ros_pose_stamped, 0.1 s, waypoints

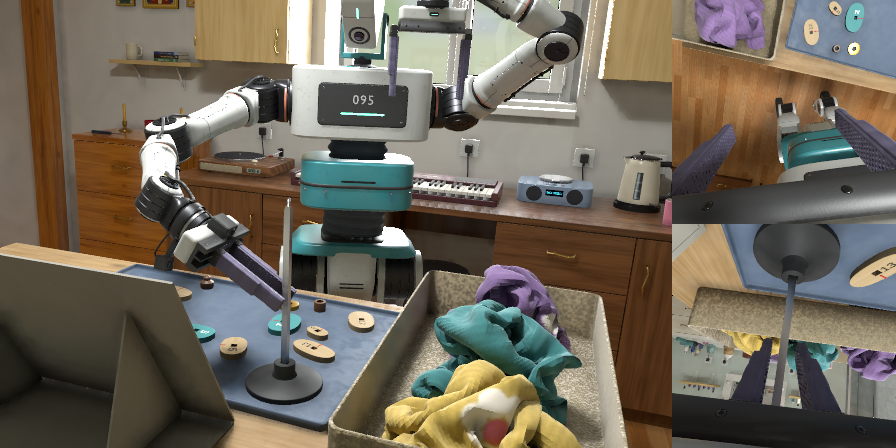R 684 -148 153, 34 80 -50, -92 39 0, 30. L 280 120 455, 0 0 -100, 0 -100 0, 128. Base. Camera 1606 -98 514, -97 3 -25, 2 100 4
right_pose: {position: {x: 0.6839, y: -0.1477, z: 0.1529}, orientation: {x: -0.477, y: 0.722, z: 0.275, w: 0.420}}
right_gripper: {position: 0.0303}
left_pose: {position: {x: 0.2805, y: 0.1200, z: 0.4546}, orientation: {x: 1.000, y: 0.000, z: 0.000, w: 0.000}}
left_gripper: {position: 0.1280}
base: {forward: 0.0000, left: 0.0000, turn_left: 0.000}

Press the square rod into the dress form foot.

right_pose: {position: {x: 0.6845, y: -0.1491, z: 0.1526}, orientation: {x: -0.477, y: 0.723, z: 0.273, w: 0.418}}
right_gripper: {position: 0.0301}
left_pose: {position: {x: 0.2804, y: 0.1197, z: 0.4550}, orientation: {x: 1.000, y: 0.000, z: 0.000, w: 0.000}}
base: {forward: 0.0001, left: 0.0001, turn_left: 0.000}
